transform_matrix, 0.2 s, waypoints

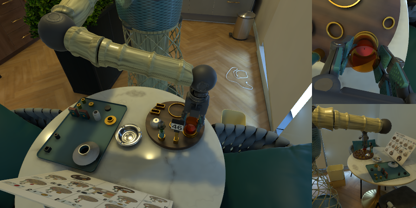R 755 -2 838, -1 -3 -100, 47 88 -3, 50. Camera 1169 -229 1431, -68 13 -72, 22 98 -3
matrix: -0.882 0.472 -0.010 0.755 0.472 0.881 -0.033 -0.002 -0.007 -0.033 -0.999 0.838; gripper: 0.050

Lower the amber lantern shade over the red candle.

matrix: -0.881 0.472 0.002 0.755 0.472 0.881 -0.007 -0.003 -0.005 -0.006 -1.000 0.834; gripper: 0.045
